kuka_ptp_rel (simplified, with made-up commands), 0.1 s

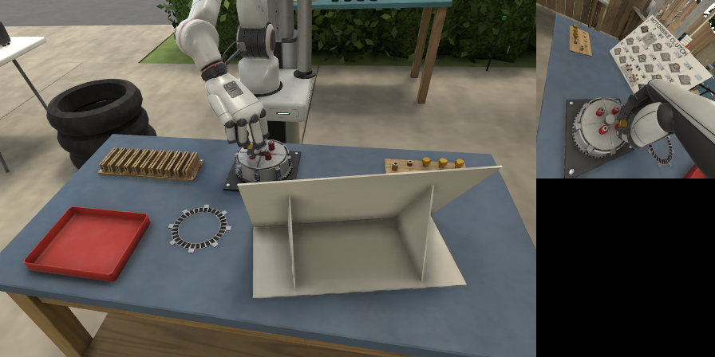R joints 5 5 119 32 52 -99, 550 84 103, -3 1 -100, 63 78 -1, 11, tips 20 49 176, 33 81 178, 9 80 177, -14 57 86, -30 57 77. Torso joints 475. Base. Camera 1304 315 636, -75 -19 -64, -19 98 -7

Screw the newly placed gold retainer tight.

PTP_REL {A1 -1.25, A2 -1.56, A3 1.78, A4 -0.60, A5 -4.92, A6 8.68}
GRIP(0.0)
